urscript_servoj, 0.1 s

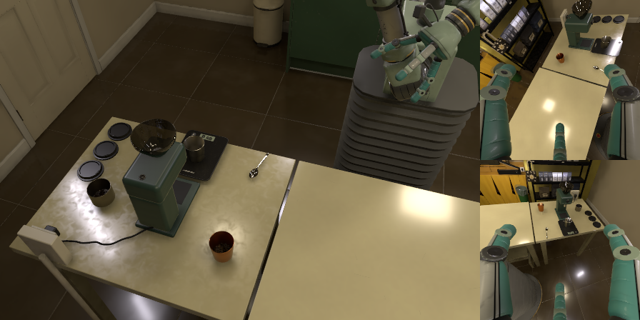R joints 98 34 -35 111 -106 101 -79, 415 -49 508, 29 82 -50, 79 -50 -36, 142, tips 0 -82 147, 71 41 147, -71 41 147. L joints 148 -2 32 120 11 135 122, 110 470 527, 59 48 -65, 70 -70 11, 142, tips 0 82 147, 71 -41 147, -71 -41 147. Torso joints 360. Camera 199 1299 1111, 23 -61 -76, -95 -32 -3
servoj([1.7111, 0.5952, -0.6024, 1.9291, -1.8526, 1.7610, -1.3807]) # right
rq_move(0) # right
set_thumb([0.000, -0.082, 0.147]) # right
set_index([0.071, 0.041, 0.147]) # right
set_middle([-0.071, 0.041, 0.147]) # right
servoj([2.5918, -0.0354, 0.5507, 2.0953, 0.1934, 2.3502, 2.1329]) # left
rq_move(0) # left
set_thumb([0.000, 0.082, 0.147]) # left
set_index([0.071, -0.041, 0.147]) # left
set_middle([-0.071, -0.041, 0.147]) # left
set_torso([0.360])

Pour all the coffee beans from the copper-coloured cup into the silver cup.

servoj([1.7197, 0.5915, -0.6045, 1.9197, -1.8521, 1.7641, -1.3828]) # right
servoj([2.5952, -0.0382, 0.5536, 2.0819, 0.1926, 2.3541, 2.1430]) # left
set_torso([0.384])
